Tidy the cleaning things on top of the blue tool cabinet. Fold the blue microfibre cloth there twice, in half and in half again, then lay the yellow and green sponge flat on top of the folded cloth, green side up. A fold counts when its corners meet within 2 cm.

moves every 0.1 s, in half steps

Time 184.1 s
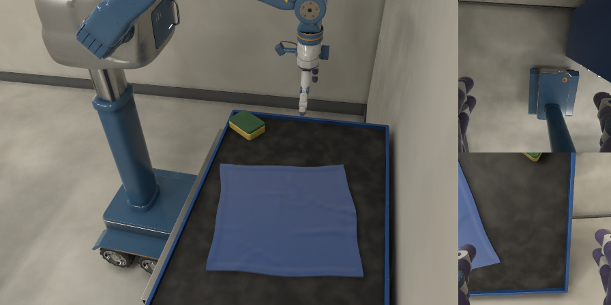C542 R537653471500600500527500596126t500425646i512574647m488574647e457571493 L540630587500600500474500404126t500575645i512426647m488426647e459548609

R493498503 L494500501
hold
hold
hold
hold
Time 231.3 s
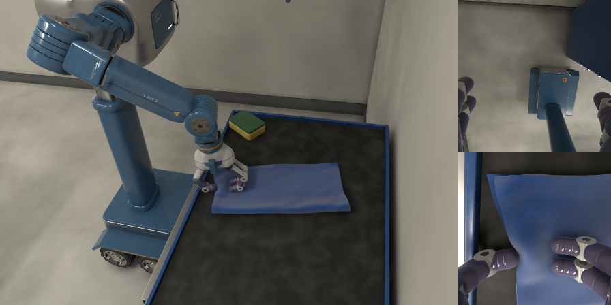C542 R481691425511599499599489497030t500476630i512524631m488523630e401589436 L540630587500600500474500404126t500575645i512426647m488426647e459548609

R492496501t500502500i500495500m500495500
R490496500t500502500i500495500m500495500
R490498500t500503500i500495500m500495500
R492498501t500504500i500495500m500495500
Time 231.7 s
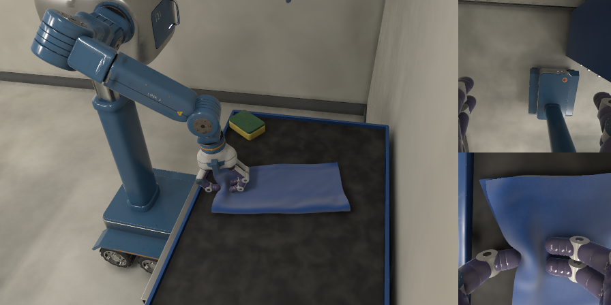C542 R482691425511599499599489497022t500478630i512518630m488517630e404587437 L540630587500600500474500404126t500575645i512426647m488426647e459548609

R492496501t500504500i500495501m500495501
R490498500t500504500i500496501m500496501
R490498500t500504499i500495500m500495500
R492498501t500504500i500495500m500495500
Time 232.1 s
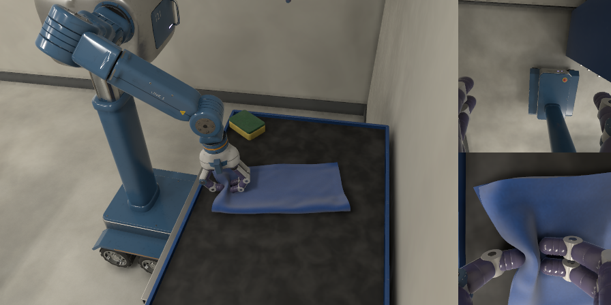C542 R484691425512599499599488497012t500483630i512512631m488512631e407586438 L540630587500600500474500404126t500575645i512426647m488426647e459548609

R492498501t500504500i500495500m500495500
Rt500505500i500495500m500495500
Rt500500499i500495500m500495500
Rt500500499i500495500m500495500
Rt500502499i500499500m500499500
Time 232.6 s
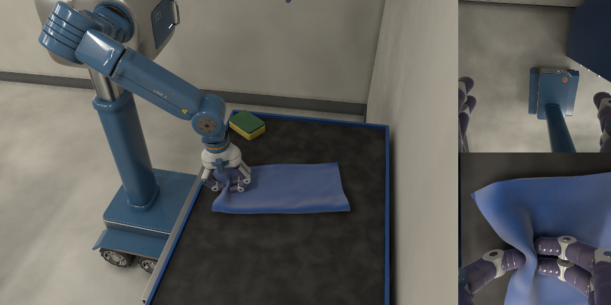C542 R485690425512599499599488497007t500483630i512507631m488507631e408585439 L540630587500600500474500404126t500575645i512426647m488426647e459548609

Rt500508496i500496497m500496497
Rt500513493i500493495m500493495
Rt500515491i500490493m500490493
Ri500490494m500490494
hold
R484496501
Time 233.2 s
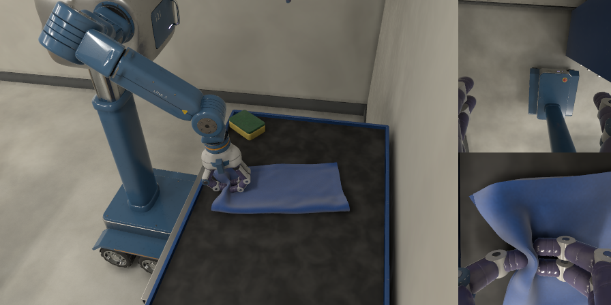C542 R485691425512599499599488497003t500487629i512507629m488506630e408585439 L540630587500600500474500404126t500575645i512426647m488426647e459548609

R484484501502502504500i500491495
R484468501501502506500
R483448500500500510500
R479438502499500514500
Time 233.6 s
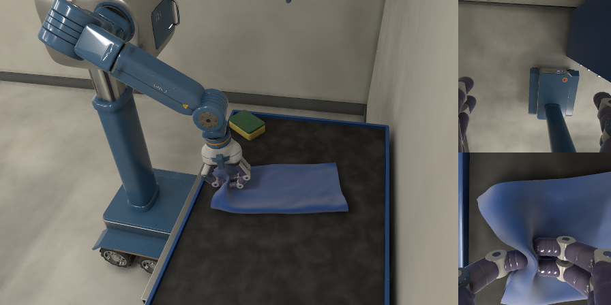C542 R485685424508600499600492497003t500487629i512507629m488506630e408582440 L540630587500600500474500404126t500575645i512426647m488426647e459548609

R474434501501502516500
R470434501500502517500i500490495
R471432499502500518500
R472432497502500518500t500513492
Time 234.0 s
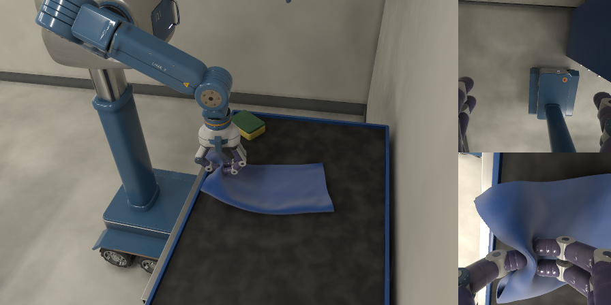C542 R481672425497600499600503497002t500487629i512506629m488506630e408576444 L540630587500600500474500404126t500575645i512426647m488426647e459548609

R478432499502502518500
R483434500502502518500m500490495
R486440499500502517500
R488452499501500513500
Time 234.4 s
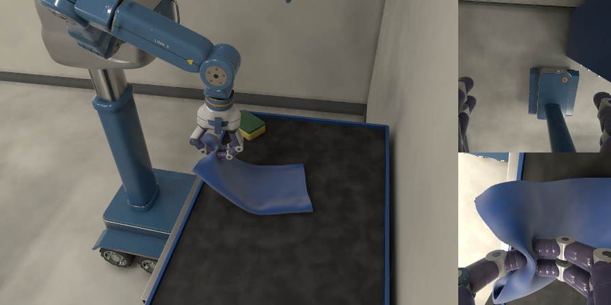C542 R480659424486599500599514497002t500486630i512506629m488506630e411570450 L540630587500600500474500404126t500575645i512426647m488426647e459548609

R488472499
hold
R490496497499502502500
hold
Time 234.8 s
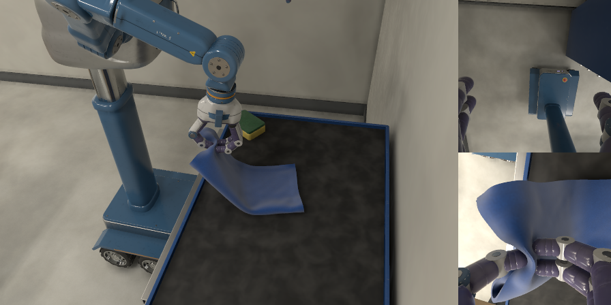C542 R479656424483599500598517497002t500486630i512506629m488506630e413568451 L540630587500600500474500404126t500575645i512426647m488426647e459548609

hold
hold
hold
R508502499501502508500
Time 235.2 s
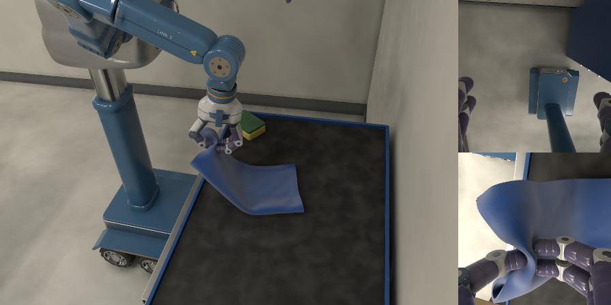C542 R479656424483598500598517497002t500486630i512506629m488506630e413568451 L540630587500600500474500404126t500575645i512426647m488426647e459548609

R528508498501502516500
R546514501500500517500
R552516503500500517500t500514491
R550518502500500517500
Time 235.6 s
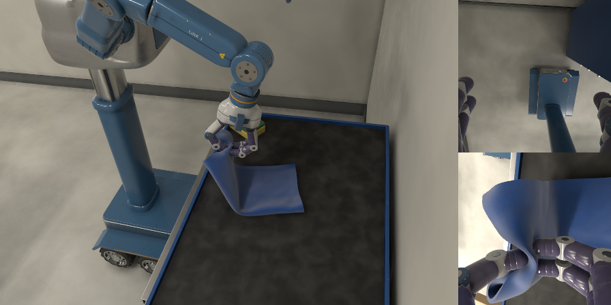C542 R489659424471596500596529497002t500486630i512506629m488506630e432571458 L540630587500600500474500404126t500575645i512426647m488426647e459548609

R548520502500500517500
R543524502499500514500m500490495
R534532507501500516500
R523536512502500514500
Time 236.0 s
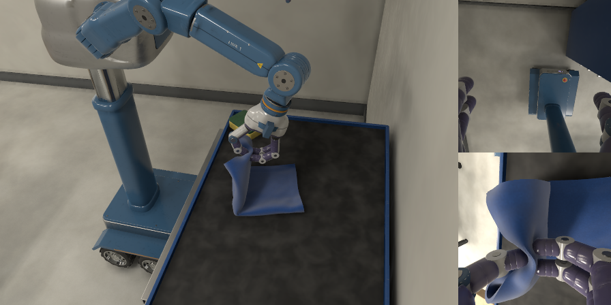C542 R499664424460592501592540498002t500486630i512506629m488505629e450585464 L540630587500600500474500404126t500575645i512426647m488426647e459548609

R513530512500500510500i500490495
R497520510
hold
hold
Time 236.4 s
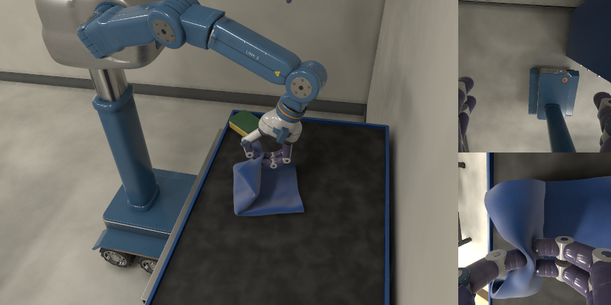C542 R504667424458591500591542497002t500486630i512505629m488505629e456593465 L540630587500600500474500404126t500575645i512426647m488426647e459548609

R472508512
hold
hold
hold
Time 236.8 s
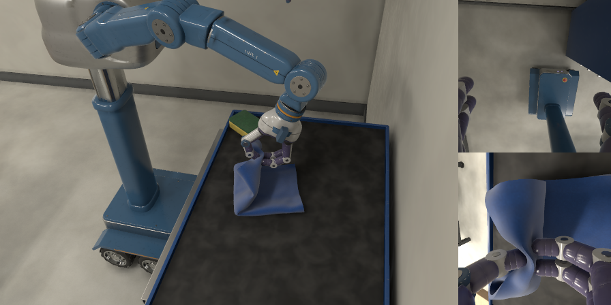C542 R505666424459591500591541497002t500486630i512505629m488505630e456593465 L540630587500600500474500404126t500575645i512426647m488426647e459548609

R471512516
R470512518
hold
hold
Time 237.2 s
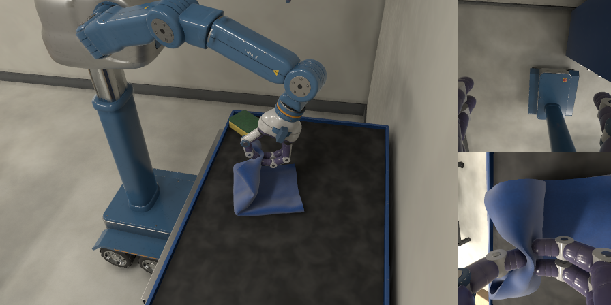C542 R504666424459591500591541497002t500486630i512505629m488505630e456592465 L540630587500600500474500404126t500575645i512426647m488426647e459548609

hold
hold
R471512516
hold
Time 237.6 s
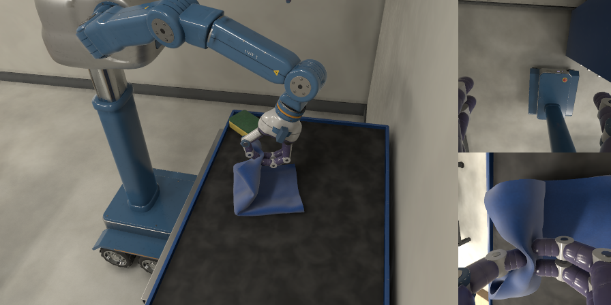C542 R504667424459591500591541497002t500486630i512505629m488505630e456592465 L540630587500600500474500404126t500575645i512426647m488426647e459548609

R474518516
R483530517505500504500
R490542517506500499500
R496546516502500497500
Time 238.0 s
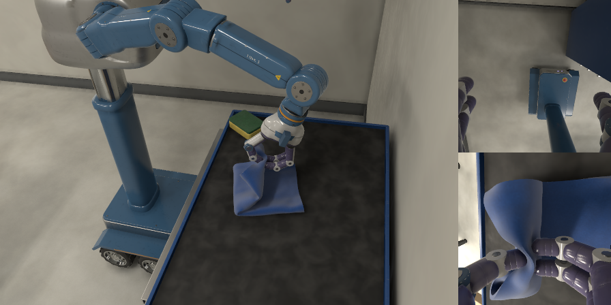C542 R507671424461592501592539497002t500486630i512505629m488505630e457595465 L540630587500600500474500404126t500575645i512426647m488426647e459548609

R494544515502500497500
R491538516503500500500
R483530517506500502500
R476522520
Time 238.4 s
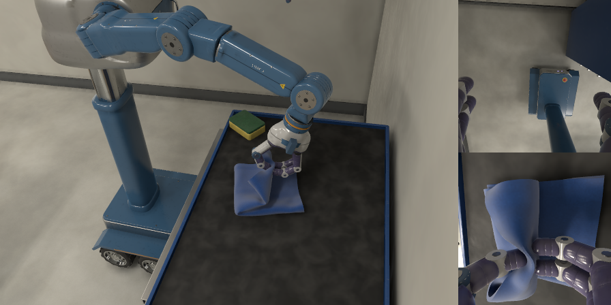C542 R511676424464593502593536498002t500486630i512505629m488505630e460601466 L540630587500600500474500404126t500575645i512426647m488426647e459548609

R470514518
hold
hold
hold
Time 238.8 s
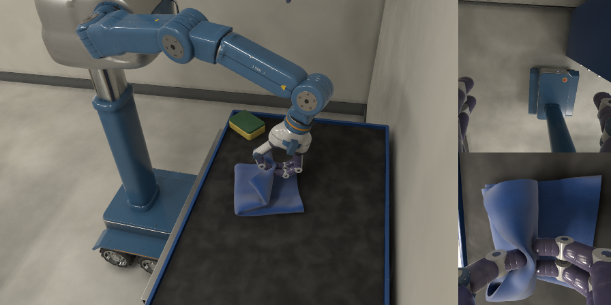C542 R512676424465594502594535498002t500486630i512505629m488505630e460603466 L540630587500600500474500404126t500575645i512426647m488426647e459548609

hold
R464510519
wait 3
Rt500513492i500492496m500492496
Rt500503497i500503499m500503499
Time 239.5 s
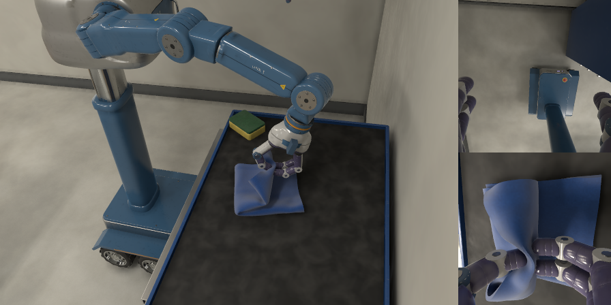C542 R512675424465594502594535498002t500486630i512505629m488505630e460602465 L540630587500600500474500404126t500575645i512426647m488426647e459548609

Rt500490499i500516501m500516501
Rt500483500i500520501m500520501
Rt500482501i500519501m500519501
Rt500490501i500513500m500513500
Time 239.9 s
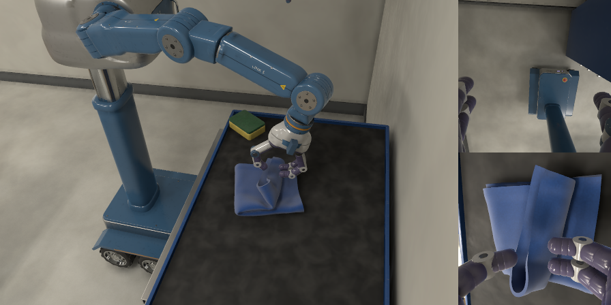C542 R512676424465594502594535498034t500472630i512524631m488523631e460602465 L540630587500600500474500404126t500575645i512426647m488426647e459548609

hold
Ri500503500m500503500
hold
Rt500501499
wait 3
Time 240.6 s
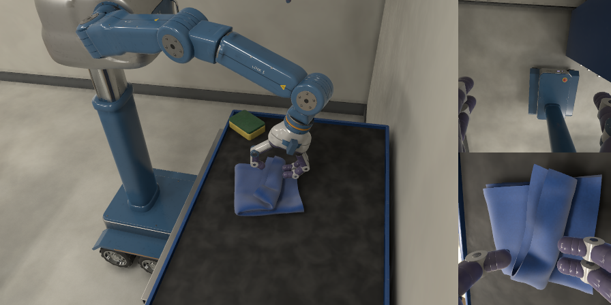C542 R511676424465594502594535498044t500469630i512530630m488530631e460602465 L540630587500600500474500404126t500575645i512426647m488426647e459548609

Ri500494503m500494503
Ri500499503m500500503
Ri500497503m500497503
Ri500500503m500500503
Ri500501503m500501503
Ri500502503m500502503
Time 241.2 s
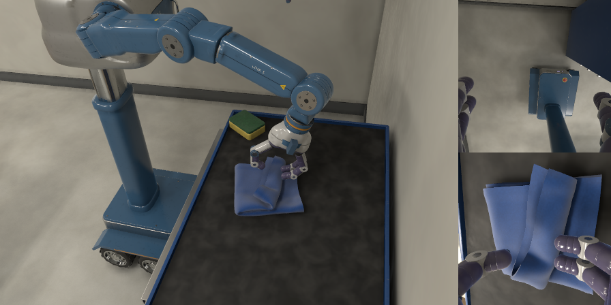C542 R512676424465594502594535498043t500469630i512529636m488529637e460602465 L540630587500600500474500404126t500575645i512426647m488426647e459548609

Ri500503503m500503503
Ri500503503m500503503
Ri500503503m500504503
Ri500504503m500504503
Ri500504503m500504503
Ri500504503m500504503
R466512517502502504500i500505502m500505502
R457520516502504501500i500505502m500505502
